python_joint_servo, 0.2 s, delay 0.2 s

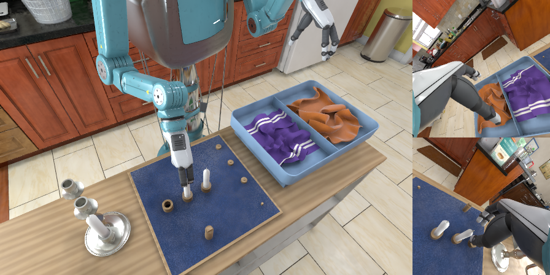R joints -1 14 2 109 -7 -76 36, 417 -354 160, 0 -1 -100, 83 -55 0, 35, tips 15 22 125, 23 72 125, 7 72 125. L joints 30 1 -21 123 -3 -114 20, 448 126 372, 0 0 -100, -100 0 0, 96, tips 15 12 123, 21 -106 124, 4 -106 125. Torso joints 478. Base. Camera 702 -559 713, -46 46 -75, 69 72 2
right.servo_j([-0.017, 0.250, 0.027, 1.897, -0.123, -1.320, 0.634])
right.gripper.move(0.035)
right.move_thumb(0.015, 0.022, 0.125)
right.move_index(0.023, 0.072, 0.125)
right.move_middle(0.007, 0.072, 0.125)
left.servo_j([0.528, 0.014, -0.373, 2.141, -0.045, -1.996, 0.352])
left.gripper.move(0.096)
left.move_thumb(0.015, 0.012, 0.123)
left.move_index(0.021, -0.106, 0.124)
left.move_middle(0.004, -0.106, 0.125)
torso.move(0.478)
base.move(0.000, 0.000, 0.000)

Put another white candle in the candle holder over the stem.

right.servo_j([-0.025, 0.239, 0.026, 1.798, -0.128, -1.214, 0.650])
right.move_middle(0.007, 0.073, 0.125)
